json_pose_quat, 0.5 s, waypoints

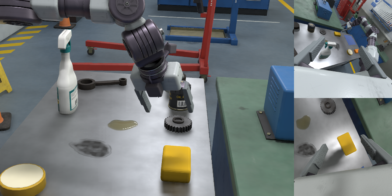R 382 -723 180, 50 13 -86, 52 -84 17, 101. L 320 -84 452, 15 -94 -29, -91 -25 33, 104. Camera -240 -1372 601, 59 70 -41, 77 -64 3
{"right": {"position": [0.382, -0.723, 0.180], "rotation": [0.012, 0.920, 0.285, 0.268], "gripper": 0.101}, "left": {"position": [0.320, -0.084, 0.452], "rotation": [0.461, 0.694, -0.405, 0.377], "gripper": 0.104}}

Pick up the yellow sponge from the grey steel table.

{"right": {"position": [0.398, -0.754, 0.108], "rotation": [0.059, 0.929, 0.322, 0.174], "gripper": 0.095}, "left": {"rotation": [0.461, 0.694, -0.406, 0.376]}}
